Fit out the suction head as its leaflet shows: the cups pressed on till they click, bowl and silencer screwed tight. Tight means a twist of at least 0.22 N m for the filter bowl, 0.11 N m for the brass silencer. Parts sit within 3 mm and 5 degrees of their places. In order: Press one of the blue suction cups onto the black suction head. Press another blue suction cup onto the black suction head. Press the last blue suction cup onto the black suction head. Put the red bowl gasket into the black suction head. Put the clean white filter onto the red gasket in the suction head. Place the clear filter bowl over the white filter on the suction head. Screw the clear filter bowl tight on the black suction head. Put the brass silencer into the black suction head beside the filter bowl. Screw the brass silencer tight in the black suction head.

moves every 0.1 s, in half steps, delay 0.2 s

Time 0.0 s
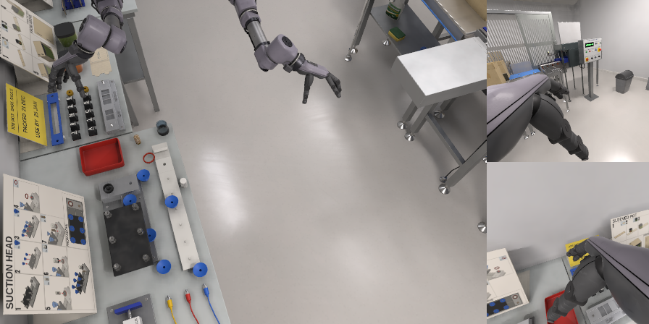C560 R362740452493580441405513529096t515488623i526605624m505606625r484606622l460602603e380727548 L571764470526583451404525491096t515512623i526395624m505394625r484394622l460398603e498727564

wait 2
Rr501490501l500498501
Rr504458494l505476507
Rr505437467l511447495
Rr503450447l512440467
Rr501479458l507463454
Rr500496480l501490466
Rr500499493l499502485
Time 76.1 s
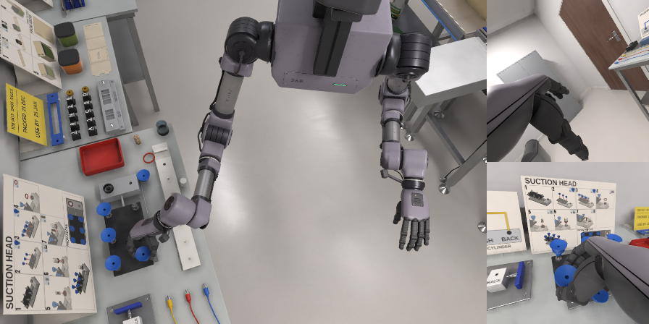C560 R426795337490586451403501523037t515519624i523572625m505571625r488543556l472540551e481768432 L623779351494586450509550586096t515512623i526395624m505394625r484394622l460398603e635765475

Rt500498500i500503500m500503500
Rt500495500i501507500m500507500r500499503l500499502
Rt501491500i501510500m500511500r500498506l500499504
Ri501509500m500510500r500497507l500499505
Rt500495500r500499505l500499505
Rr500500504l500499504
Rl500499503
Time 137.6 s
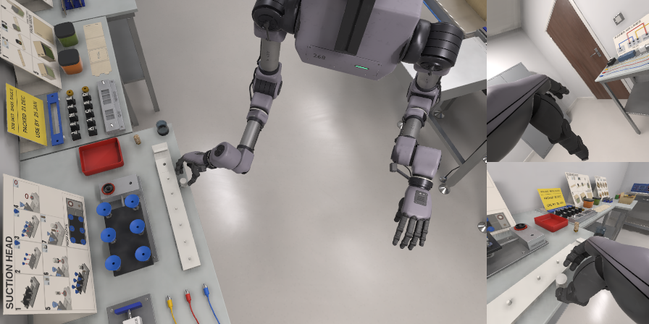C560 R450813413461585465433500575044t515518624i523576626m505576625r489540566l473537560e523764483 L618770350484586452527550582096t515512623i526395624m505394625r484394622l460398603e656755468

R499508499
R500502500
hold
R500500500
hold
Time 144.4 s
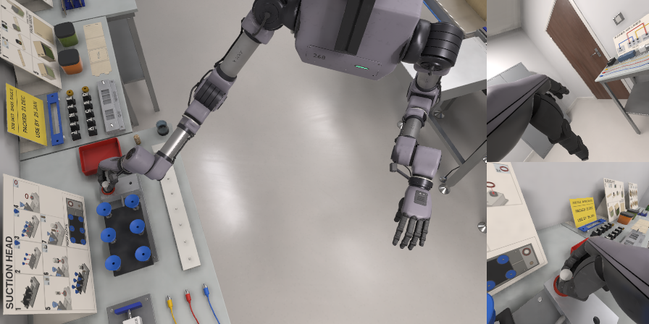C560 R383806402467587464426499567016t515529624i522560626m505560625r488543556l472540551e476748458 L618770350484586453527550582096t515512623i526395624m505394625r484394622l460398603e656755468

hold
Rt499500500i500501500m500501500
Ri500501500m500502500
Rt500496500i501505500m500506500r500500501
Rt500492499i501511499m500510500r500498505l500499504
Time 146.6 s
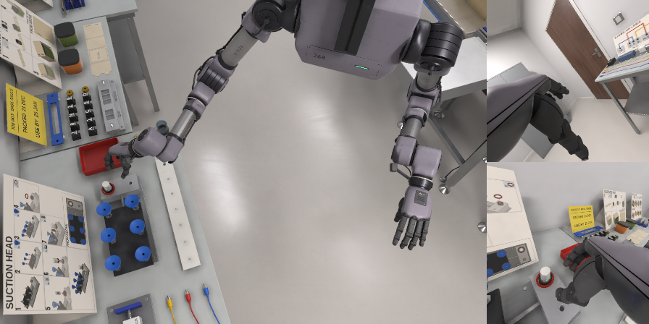C560 R396795412473590466418496557044t515517624i523576626m505576625r489540566l473538559e477751482 L618770350484587453528550582096t515512623i526395624m505394625r484394622l460398603e656755468

R585488560517470495500
R588488563519470493500
R589490561517470492500
R586488561516470493500
R588488563516470493500
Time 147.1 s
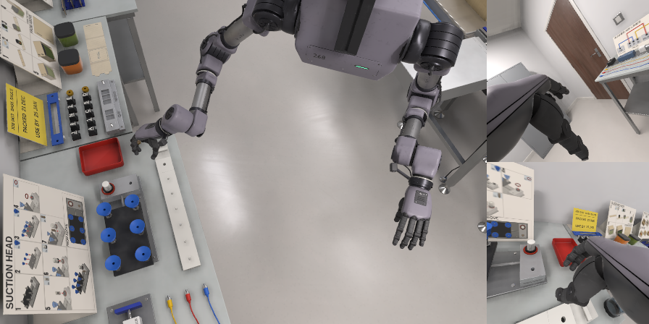C560 R419792428484595475406492532044t515517624i523576626m505576625r489540566l473538559e479745510 L618770350484587453528550582096t515512623i526395624m505394625r484394622l460398603e656755468

R589488561516470493500
R588488560517470495500
R586488558517470495500
R588490560516470493500
R578492553514474495500
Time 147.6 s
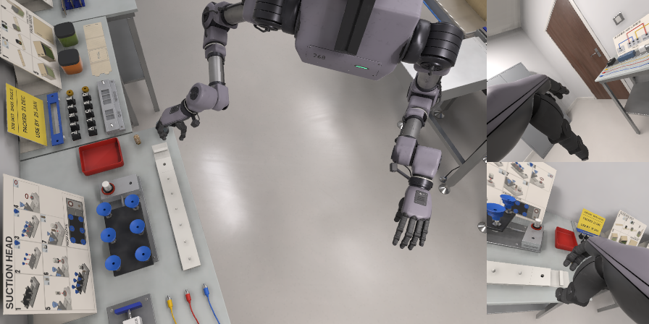C560 R442789444493599486400494506044t515517624i523576626m505576625r489540566l473538559e479730531 L618770350484587453528550582096t515512623i526395624m505394625r484394622l460398603e656755468

R570492547514478495500
R559494538511480495500
R543494531507484496500
R526496519504490499500
R513500507
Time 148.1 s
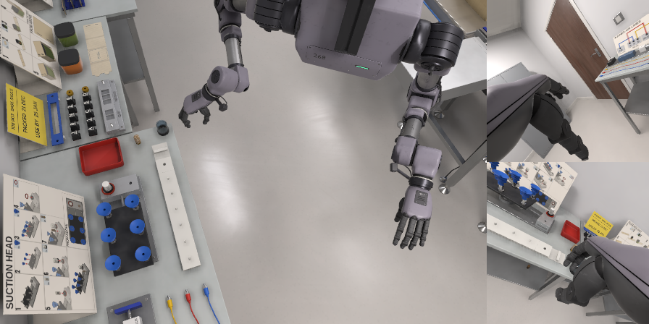C560 R461786458499600498401499484044t515517624i523576626m505576625r489540566l473538559e490722544 L618770350484587453528550582096t515512623i526395624m505394625r484394622l460398603e656755468

hold
hold
hold
hold
B501499500
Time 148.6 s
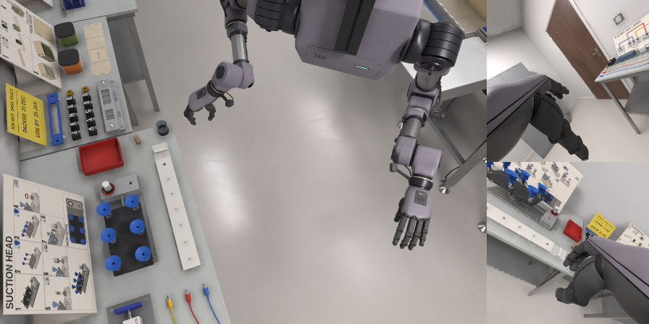C560 R465786460500600500402500479044t515517624i523576626m505576625r489540566l473538559e495721546 L618770350484586453527550582096t515512623i526395624m505394625r484394622l460398603e656755468

B503492497
B507480490
R496498501 B512465483
B517453477
B520445474
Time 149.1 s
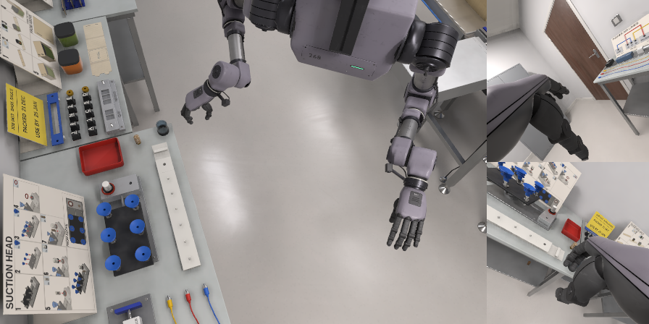C560 R460786462500600500402500481044t515517624i523576626m505576625r489540566l473538559e492721547 L611770349483587453529550581096t515512623i526395624m505394625r484394622l460398603e653755467

B521442473
B519444474
B517451477
B514461481
B509476488
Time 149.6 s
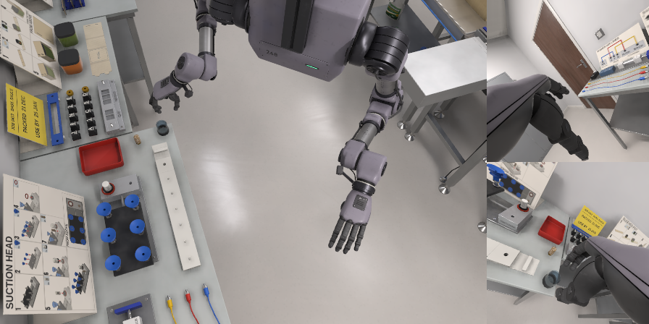C560 R430786473500600500400500490044t515517624i523576626m505576625r489540566l473538559e470721555 L569770347479587455536550579096t515512623i526395624m505394625r484394622l460398603e623755461

hold
hold
hold
hold
hold
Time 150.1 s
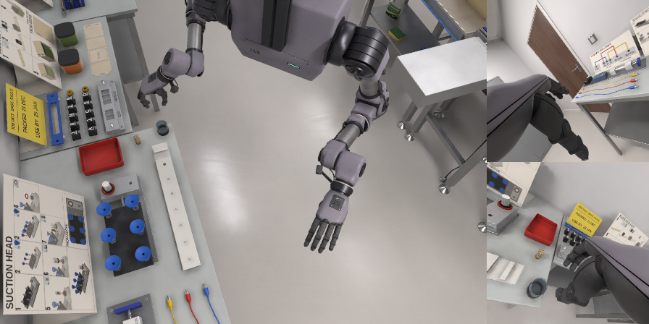C560 R421786478500600500400500493044t515517624i523576626m505576625r489540566l473538559e461721559 L557770347478587455539550577096t515512623i526395624m505394625r484394622l460398603e611755459

hold
hold
hold
R500512500t500498500i500502499m500502500
R501526499t500495500i501505499m500506500
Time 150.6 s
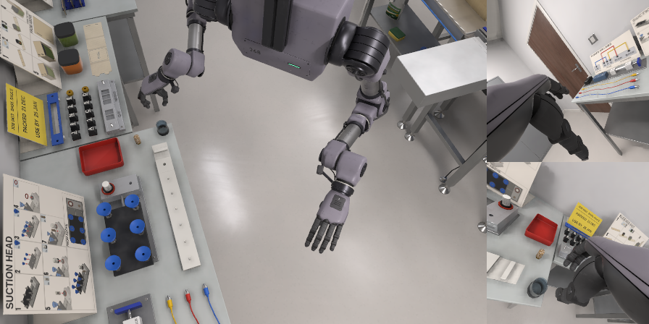C560 R421786477500600500400500493044t515517624i523576626m505576625r489540566l473538559e462721558 L557770347477586455539550577096t515512623i526395624m505394625r484394622l460398603e611755459

R503544497t500492500i501507500m500508500
R502552496
R502548496i500503500
R501536499
R500520500
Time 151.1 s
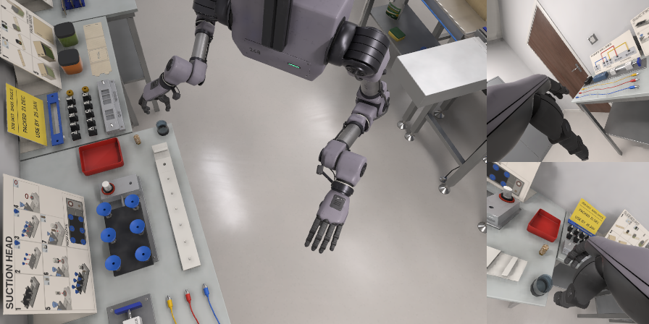C560 R421795477500600500400500493059t515510624i524583626m505584625r489540566l473538559e472729555 L557770347477586455539550577096t515512623i526395624m505394625r484394622l460398603e611755459

R500508500
hold
hold
hold
hold
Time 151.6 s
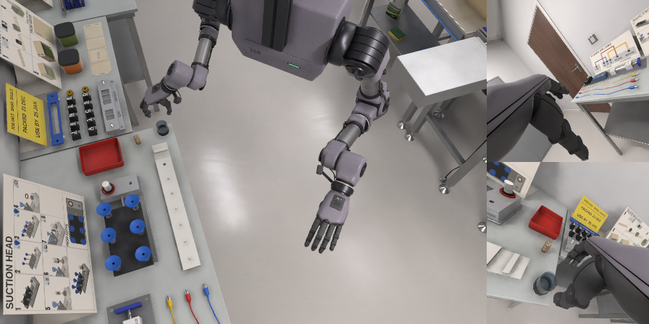C560 R421799477500600500400500493060t515509624i524584625m505584625r489540566l473538559e477732553 L557770347477586455539550577096t515512623i526395624m505394625r484394622l460398603e611755459

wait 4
R502516493
R503532486
R503546483
R502550484501498499500
R500550492
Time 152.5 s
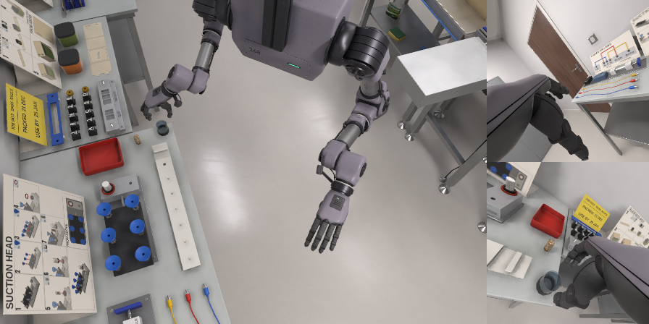C560 R422803475500600500400500493060t515509624i524584625m505584625r489540566l473538559e480736550 L557770347477586455539550577096t515512623i526395624m505394625r484394622l460398603e611755459

R502542496500500500500
R500526500
R500512500
hold
hold
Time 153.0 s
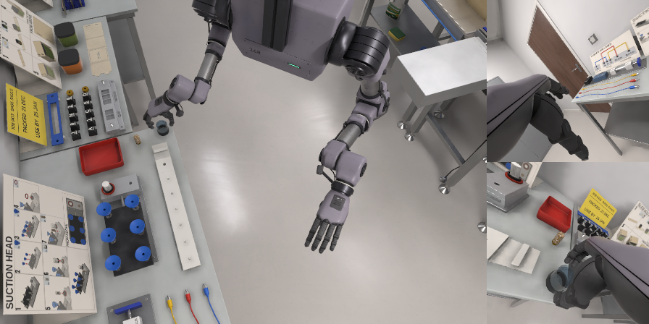C560 R422813473500600500400500492060t515509624i524584625m505584625r489540566l473538559e485742544 L557770347477586455539550577096t515512623i526395624m505394625r484394622l460398603e611755459

hold
Rt500505500i500496500m500497500
Rt500506500i499495500m500495500
Rt500506500i499495500
Rt500505500i500495500m500495500
Rt500504500i500495500m500495500
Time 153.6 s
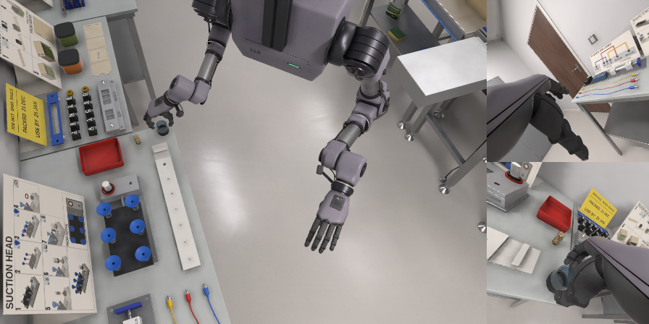C560 R422814473500600500400500492052t515514624i523580625m505581625r489540566l473538559e485742544 L557770347477586455539550577096t515512623i526395624m505394625r484394622l460398603e611755459

Rt500504500i500495500m500495500
Rt500503500i500495500m500495500
Rt500503500i500496500m500495500
Rt500504500i500501500m500495500
Rt500499500i500501500m500495500
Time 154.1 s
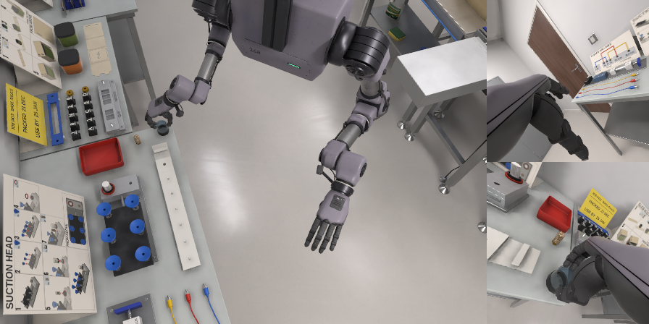C560 R422814473500600500400500492040t515519624i523573625m505573625r489540566l473538559e485742544 L557770347477586455539550577096t515512623i526395624m505394625r484394622l460398603e611755459

Rt500501500i500499500m500499500
Rt501510498i500494499m500496498r500500499l500500499
Rt502520496i499490498m500493497r500500497l500500497
Rt502524494i499489497m500490496
Ri499489498r500500497l500500498
R500490500i499488498m500490497r500500497l500500498
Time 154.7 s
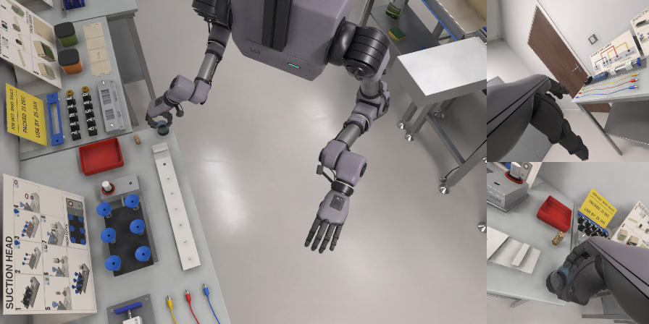C560 R422814473500600500400500492035t515521624i523572625m505570625r489540564l473538557e485742544 L557770347477586455539550577096t515512623i526395624m505394625r484394622l460398603e611755459

R500470500l500500498
R495454491500492500500r500500497l500500498
R488446479500480500500
R481448468500468500500r500501497l500501498
R478454463500464500500
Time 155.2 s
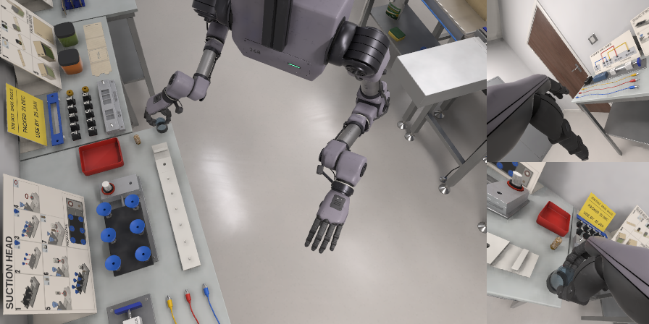C560 R421807472500600500401500489035t514521624i523572625m505570625r489540559l473538554e483740546 L557770347477586455539550577096t515512623i526395624m505394625r484394622l460398603e611755459

R477460458500462500500
R478462457500460500500i499488497r500501499l500501498
R478462457500460500500
R477464458500462500500
R477468456499462499500r500501499l500501500
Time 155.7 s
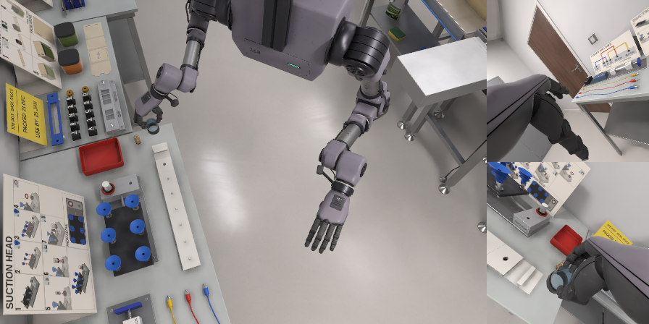C560 R416796462500600501410500457035t514521624i523572625m505570625r488542557l472539551e465734550 L557770347477586455539550577096t515512623i526395624m505394625r484394622l460398603e611755459

R477474456499462499500
R475478454500460500500
R474480453500462500500
R476484451500462500500
R474488450500460500500
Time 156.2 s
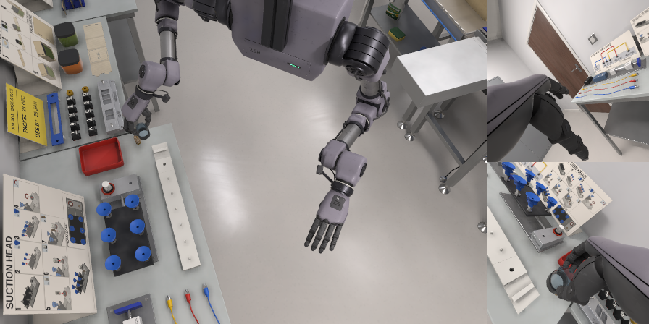C560 R409789451500600501430500429035t514521624i523572625m505570625r488543556l472540551e436719548 L557770347477586455539550577096t515512623i526395624m505394625r484394622l460398603e611755459

R474492450500460500500
R473494449499462499500
R470498448499462499500
R471500447499462501500
R473502446499462501500
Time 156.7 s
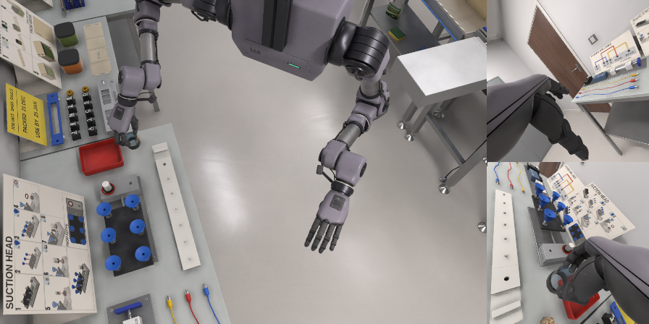C560 R402786438500600501458501409035t514521624i523572625m505570625r488543556l472540551e422713539 L557770347477586455539550577096t515512623i526395624m505394625r484394622l460398603e611755459

R473502446500462500500
R473502449500460500500
R473504449500460500500
R471506447500460500500
R473506446500460500500
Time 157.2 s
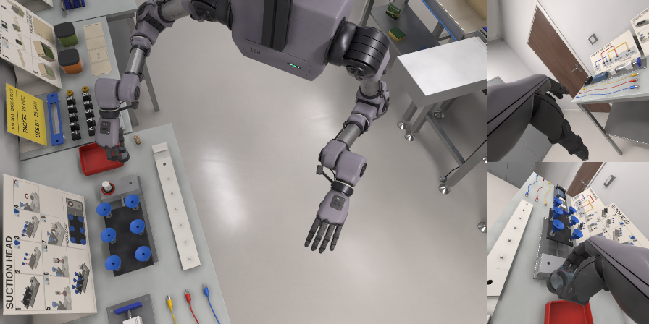C560 R395787425500600500492500400035t514521624i523572625m505570625r488543556l472540551e423729527 L557770347478586455538550577096t515512623i526395624m505394625r484394622l460398603e611755459

R471504447500460503500
R473506449500462503500
R473506449500462500500
R474508450500462500500
R477506456500468500500
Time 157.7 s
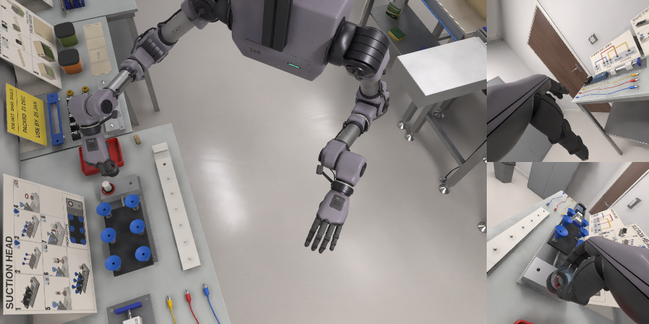C560 R388789411500600500527500404035t514521624i523572625m505570625r488543556l472540551e424741503 L557770347478586455538550577096t515512623i526395624m505394625r484394622l460398603e611755459

R482506467501476501500
R489502480501484501500
R495502491
R497500497
R500500500500500500500
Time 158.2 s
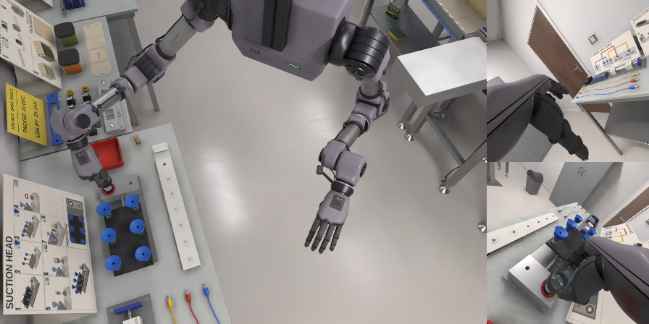C560 R383790402500600500548500412035t514521624i523572625m505570625r488543556l472540551e423743482 L557770347477586455539550577096t515512623i526395624m505394625r484394622l460398603e611755459

hold
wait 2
R497506500497500497500
R496514498494500494500
R496522498
R500526500
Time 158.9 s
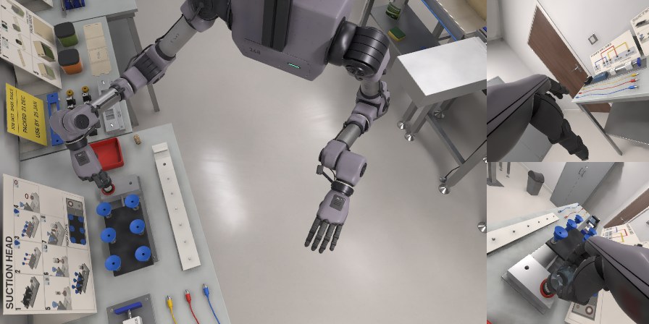C560 R383790402501600500548499412035t514521624i523572625m505570625r488543556l472540551e423743481 L557770347477586455539550577096t515512623i526395624m505394625r484394622l460398603e611755459

R500528500
R500528500
R500522500
R500518500
R500516500
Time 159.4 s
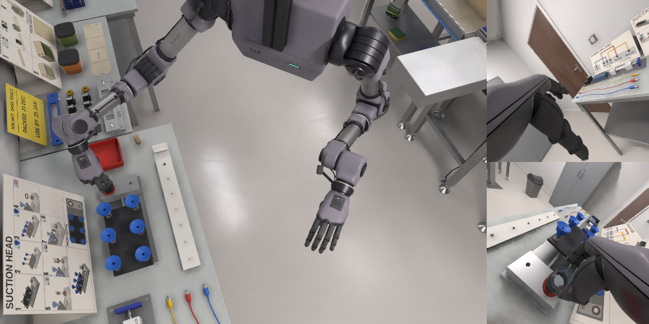C560 R383797402503600498548497412035t514521624i523572625m505570625r488543556l472540551e424743479 L557770347477586455539550577096t515512623i526395624m505394625r484394622l460398603e611755459

R500512500t504522495
R500508500
hold
hold
R501502501499528499500
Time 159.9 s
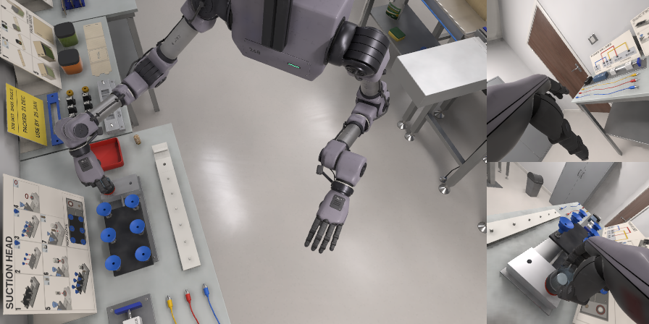C560 R383800402502600498548497412035t515521624i523572625m505570625r488543556l472540551e425744478 L557770347477586455539550577096t515512623i526395624m505394625r484394622l460398603e611755459

R500502500499558499500
R501504501500582500500
R501504501500598500500
R501504501499608501500
R500504500499608501500t501522494
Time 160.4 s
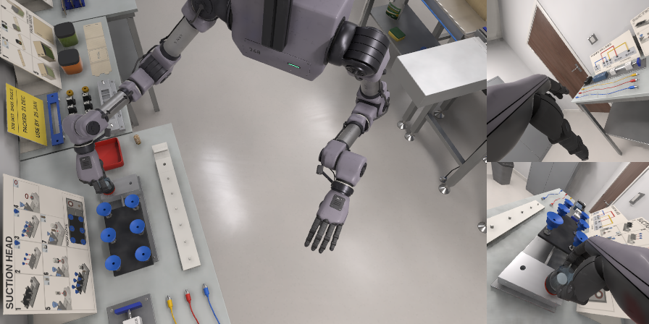C560 R382800402502600498517498401035t516521624i523572625m505570625r488543556l472540551e429747486 L557770347477587455539550577096t515512623i526395624m505394625r484394622l460398603e611755459

R500504500499608501500
R500502500499606501500
R500504500499610501500
R499504499500608503500
R499504499501608501500
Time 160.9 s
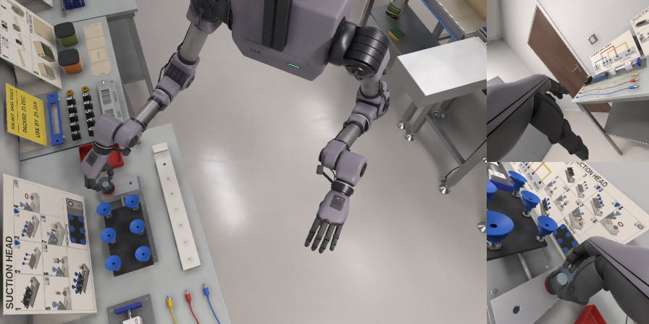C560 R382800402500600497429498429035t515521624i523571625m505569625r488543556l472540551e448758486 L557770347477587455539550577096t515512623i526395624m505394625r484394622l460398603e611755459

R500502500501610501500
R499502501503608503500
R499504501503610503500
R497504500501610501500
R499502501501606501500
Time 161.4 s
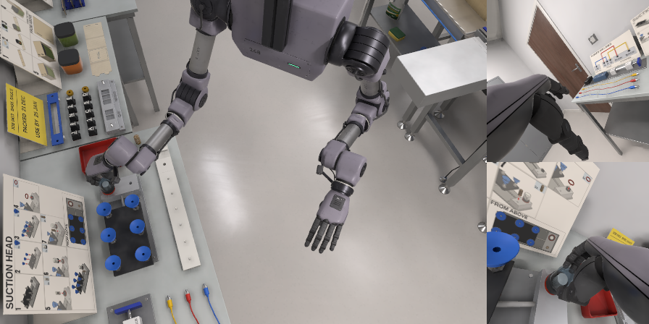C560 R382800402497600498401498516035t514520624i523571625m505569625r488543556l472540551e458759464 L557770347478586455539550577096t515512623i526395624m505394625r484394622l460398603e611755459

R499502501501608501500t505524495
R499502501503604500500
R499502501503592500500
R499502501501576499500
R499502501500546500500t507523494
